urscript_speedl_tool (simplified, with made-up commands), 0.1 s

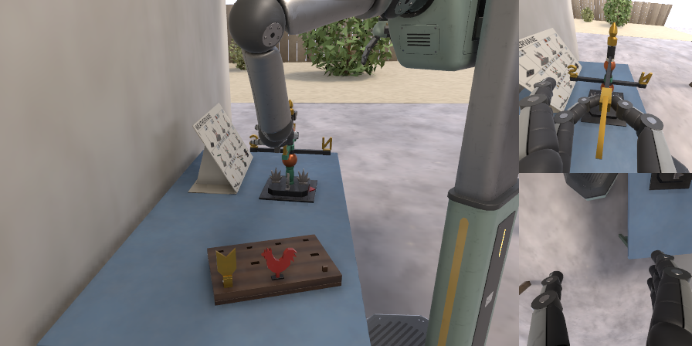R 486 156 1609, 0 100 0, -99 0 15, 126, tips 0 -75 145, 23 74 147, 0 74 147, -23 74 147. L 61 337 1185, 14 31 94, 99 1 -15, 9, tips 0 15 145, 23 -78 145, 0 -12 146, -23 -89 140. Base. Camera 609, -1 36 93, 100 2 0

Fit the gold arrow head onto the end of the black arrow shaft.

right: speedl(in_tool([0.000, 0.000, 0.000, 0.00, 0.00, 0.00]), a=5)
right: rq_move(0)
right: set_thumb([0.000, 0.000, 0.000])
right: set_index([0.000, 0.000, 0.000])
right: set_middle([0.000, 0.000, 0.000])
right: set_ring([0.000, 0.000, 0.000])
left: speedl(in_tool([0.006, -0.003, 0.016, 0.00, 0.00, 0.00]), a=5)
left: rq_move(255)
left: set_thumb([0.000, 0.000, 0.000])
left: set_index([0.000, 0.000, 0.000])
left: set_middle([0.000, 0.000, 0.000])
left: set_ring([0.000, 0.000, 0.000])
set_base([0.000, 0.000, 0.00])
